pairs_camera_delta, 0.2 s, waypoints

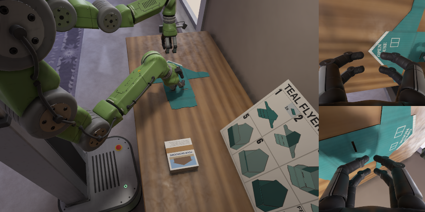R 89 -120 892, 43 9 90, -16 -97 18, 9, tips 18 -13 147, 18 12 147, -18 12 147, -18 -10 147. L 50 -289 1013, 2 75 66, 19 64 -74, 33, tips 18 25 130, 18 -24 130, -18 -24 130, -18 24 130. Base. Camera 1406, 1 -63 -78

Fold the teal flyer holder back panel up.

R: position x=+1 y=+2 z=+1 grip=-9 thumb thumb_x=+0 thumb_y=+9 thumb_z=+0 index index_x=+0 index_y=-8 index_z=-1 middle middle_x=+0 middle_y=-8 middle_z=-1 ring ring_x=+0 ring_y=+6 ring_z=-1 | L: position x=-2 y=+7 z=+3 rotation rx=+0.5 ry=-3.0 rz=-3.4 grip=+10 thumb thumb_x=+0 thumb_y=+5 thumb_z=+0 index index_x=+0 index_y=-5 index_z=+0 middle middle_x=+0 middle_y=-5 middle_z=+0 ring ring_x=+0 ring_y=+5 ring_z=+0
